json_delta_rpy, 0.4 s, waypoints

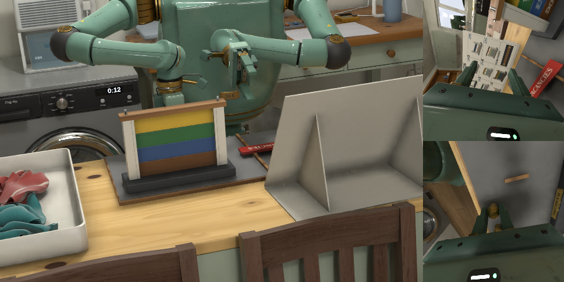R 426 -179 919, 0 0 -100, 99 17 0, 25. L 505 21 1057, 94 16 -31, -31 -5 -95, 69. Camera 2184 -195 1550, -93 6 -35, 9 99 -7

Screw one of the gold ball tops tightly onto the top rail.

{"right": {"position": {"x": 39.1, "y": 12.0, "z": 118.8}, "rotation": {"roll": -0.1, "pitch": 0.0, "yaw": 0.1}, "grip": 0.00}, "left": {"position": {"x": 0.0, "y": 0.1, "z": 0.0}}}
